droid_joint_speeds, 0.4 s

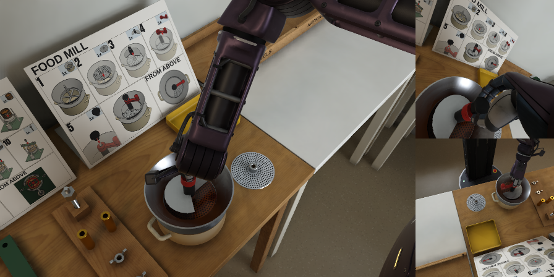R joints 94 3 -140 101 58 -71 152, 466 -42 210, -1 0 -100, 79 -61 -1, 28, tips 13 18 104, 20 58 105, 5 58 105, -8 36 47, -18 35 43. Torso joints 920. Base. Camera 189 223 804, 39 -47 -79, -77 -64 0

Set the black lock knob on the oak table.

[0.12, 0.23, -0.24, 0.31, -0.99, 0.51, -0.51, 0.84, -0.004, -0.013, 0.007, 0.001, 0.005, 0.003, 0.000, 0.007, 0.003, 0.000, 0.000, 0.000, 0.000, 0.000, 0.000, 0.000, 0.000, 0.000, 0.000]
